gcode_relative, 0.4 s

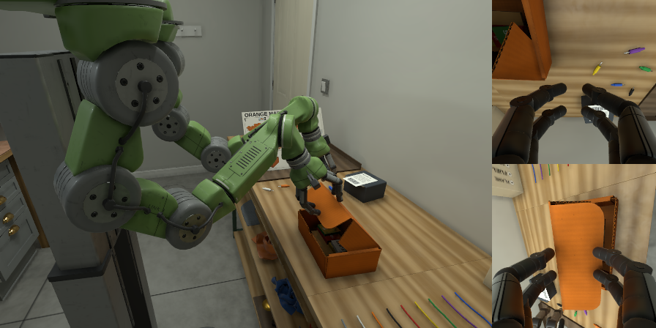R 504 -18 1049, 54 -1 -84, -84 2 -54, 52, tips 18 -34 146, 18 34 146, -18 36 147, -18 -34 146. L 589 175 1033, 40 1 -92, -3 100 0, 21, tips 19 18 146, 18 -18 147, -18 -18 147, -18 19 146. Base. Camera 194 -628 1464, 13 90 -42, 99 -15 -2

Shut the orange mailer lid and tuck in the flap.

T1 G91 G1 X-1.9 Y-0.1 Z0.9 A0.0 B0.0 C0.0 S52.7
T2 G91 G1 X-0.6 Y-0.1 Z2.3 A0.0 B0.1 C-0.1 S20.9
